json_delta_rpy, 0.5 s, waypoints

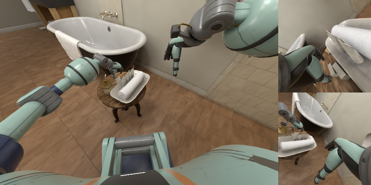R 458 -181 771, 0 0 -100, 100 0 0, 96, tips 15 -12 123, 21 106 124, 4 106 125, -13 107 122. L 715 102 529, 15 15 -98, -72 69 -1, 41, tips 15 -9 124, 15 -85 125, 6 -44 74, -10 -40 66. Camera 121 -8 1003, 64 -7 -77, -10 -99 0

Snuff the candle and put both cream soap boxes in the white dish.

{"right": {"position": {"x": -0.7, "y": 0.1, "z": 1.0}}, "left": {"position": {"x": 2.0, "y": -0.1, "z": -26.0}, "rotation": {"roll": -0.2, "pitch": 0.0, "yaw": 0.2}, "grip": 0.41, "thumb": {"thumb_x": 0.0, "thumb_y": -1.0, "thumb_z": 0.0}, "index": {"index_x": -0.2, "index_y": 0.4, "index_z": -0.7}, "middle": {"middle_x": -0.3, "middle_y": 0.0, "middle_z": -0.2}, "ring": {"ring_x": 0.1, "ring_y": 0.1, "ring_z": 0.3}}}
